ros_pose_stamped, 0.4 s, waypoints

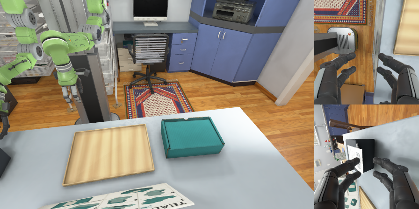R 607 -222 960, 82 -1 -57, -57 0 -82, 29, tips 19 -22 146, 18 22 146, -18 22 147, -18 -22 147. L 466 86 1021, -7 0 -100, 100 0 -7, 50, tips 18 34 147, 18 -33 147, -18 -33 147, -18 33 147. Base. Camera 1122 322 1500, -73 18 -65, 20 98 5
right_pose: {position: {x: 0.6074, y: -0.2223, z: 0.9602}, orientation: {x: -0.625, y: 0.630, z: -0.328, w: 0.324}}
right_gripper: {position: 0.0285}
right_thumb: {thumb_x: 0.0185, thumb_y: -0.0223, thumb_z: 0.1464}
right_index: {index_x: 0.0184, index_y: 0.0223, index_z: 0.1463}
right_middle: {middle_x: -0.0184, middle_y: 0.0223, middle_z: 0.1467}
right_ring: {ring_x: -0.0184, ring_y: -0.0223, ring_z: 0.1465}
left_pose: {position: {x: 0.4658, y: 0.0862, z: 1.0211}, orientation: {x: -0.705, y: -0.708, z: 0.025, w: 0.024}}
left_gripper: {position: 0.0504}
left_thumb: {thumb_x: 0.0185, thumb_y: 0.0335, thumb_z: 0.1469}
left_index: {index_x: 0.0184, index_y: -0.0329, index_z: 0.1468}
left_middle: {middle_x: -0.0184, middle_y: -0.0329, middle_z: 0.1469}
left_ring: {ring_x: -0.0184, ring_y: 0.0333, ring_z: 0.1470}
base: {forward: 0.0000, left: 0.0000, turn_left: 0.000}

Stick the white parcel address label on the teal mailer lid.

right_pose: {position: {x: 0.6347, y: -0.2223, z: 0.9570}, orientation: {x: -0.625, y: 0.629, z: -0.330, w: 0.324}}
right_gripper: {position: 0.0237}
right_thumb: {thumb_x: 0.0185, thumb_y: -0.0199, thumb_z: 0.1464}
right_index: {index_x: 0.0184, index_y: 0.0210, index_z: 0.1463}
right_middle: {middle_x: -0.0184, middle_y: 0.0201, middle_z: 0.1467}
right_ring: {ring_x: -0.0184, ring_y: -0.0201, ring_z: 0.1465}
left_pose: {position: {x: 0.4663, y: 0.0862, z: 1.0208}, orientation: {x: -0.705, y: -0.708, z: 0.025, w: 0.025}}
left_gripper: {position: 0.0505}
left_thumb: {thumb_x: 0.0185, thumb_y: 0.0333, thumb_z: 0.1468}
left_index: {index_x: 0.0184, index_y: -0.0330, index_z: 0.1470}
left_middle: {middle_x: -0.0184, middle_y: -0.0333, middle_z: 0.1470}
left_ring: {ring_x: -0.0184, ring_y: 0.0338, ring_z: 0.1471}
base: {forward: -0.0001, left: 0.0002, turn_left: 0.000}
